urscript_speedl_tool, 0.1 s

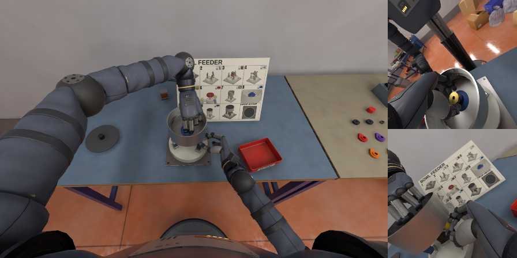R 39 574 346, -83 31 46, 48 0 88, 15, tips 15 31 124, 23 60 125, 6 61 125, -10 43 56, -22 42 50. L -26 514 379, 1 100 0, -20 1 98, 32, tips 15 -23 124, 24 -70 125, 6 -70 125, -10 -40 66, -22 -39 59. Base. Head 0 55. Camera 680, 0 82 57, 100 0 0

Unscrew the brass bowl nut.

speedl(in_tool([0.000, 0.000, 0.000, 0.00, 0.00, 0.00]), a=5) # right
rq_move(255) # right
set_thumb([0.000, 0.000, 0.000]) # right
set_index([0.000, 0.000, 0.000]) # right
set_middle([0.000, 0.000, 0.000]) # right
set_ring([0.000, 0.000, 0.000]) # right
set_little([0.000, 0.000, 0.000]) # right
speedl(in_tool([-0.001, 0.003, 0.000, 0.00, -0.01, 0.67]), a=5) # left
rq_move(170) # left
set_thumb([0.000, 0.000, 0.000]) # left
set_index([0.000, 0.000, 0.000]) # left
set_middle([0.000, 0.000, 0.000]) # left
set_ring([0.000, 0.000, 0.000]) # left
set_little([0.000, 0.000, 0.000]) # left
set_base([0.000, 0.000, 0.00])
set_head([0.00, 0.00])
